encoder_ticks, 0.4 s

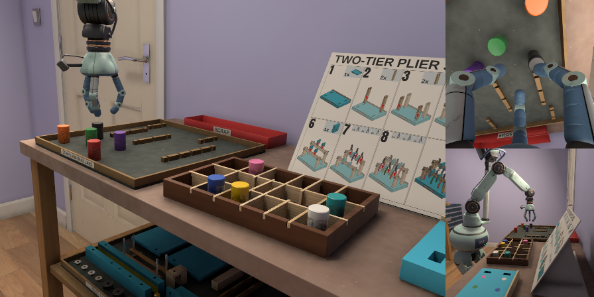R joints -47 25 102 -10 48 -6, 319 359 94, 0 -1 -100, 50 87 -1, 46, tips 0 -31 147, 27 16 147, -27 16 147. Torso joints 230. Base. Camera 84 -712 280, 48 84 -26, 87 -49 4
1511,2327,3206,1935,2593,1975,46,0,-31,147,27,16,147,-27,16,147,230,0,0,2048

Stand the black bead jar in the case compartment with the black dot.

1486,2383,3176,1931,2567,2005,46,0,-31,147,27,15,147,-27,16,147,230,0,0,2048
